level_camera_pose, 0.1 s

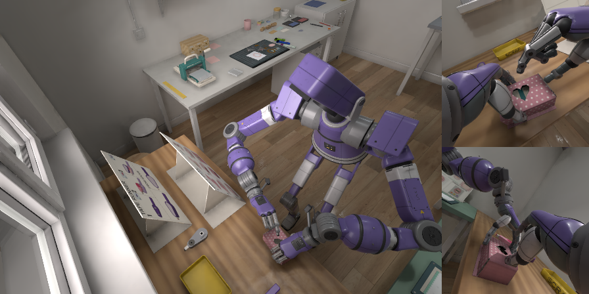R 127 914 410, 23 71 -66, 24 -70 -67, 37, tips 15 10 124, 15 80 125, 6 44 74, -10 41 66. L 157 961 361, -16 96 24, 87 2 49, 71, tips 14 -3 124, 21 -89 125, 4 -89 125, -13 -89 122. Base. Camera 1001, -6 73 69, 100 9 0
R532729353523571434524430433037t500500500i500500500m500500500r500500500 L539740340484596524587502549071t500500500i500500500m500500500r500500500 B500500500

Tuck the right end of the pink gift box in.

R532729352523572434524430433021t500506500i500500501m500499501 L539740341484596525587502549056t502486500i500508500m500504500r500502500
